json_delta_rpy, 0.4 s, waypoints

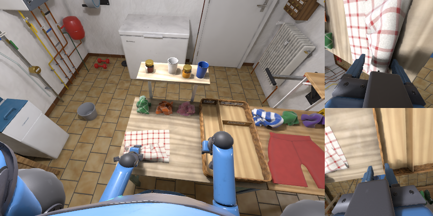R 376 -205 172, 14 0 -99, -1 -100 0, 34. L 366 183 52, 46 0 -89, -89 0 -46, 78. Base. Head 6 54. Camera 102 8 918, 58 6 -81, 10 -99 0

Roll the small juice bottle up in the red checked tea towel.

{"right": {"position": {"x": 0.6, "y": -0.2, "z": -0.4}, "rotation": {"roll": 0.2, "pitch": 0.5, "yaw": 0.5}}, "left": {"position": {"x": 3.5, "y": 1.1, "z": 10.9}, "rotation": {"roll": 0.0, "pitch": 14.0, "yaw": 0.0}}, "base": {"forward": 0.4, "left": 0.4, "turn_left": 0.0}}
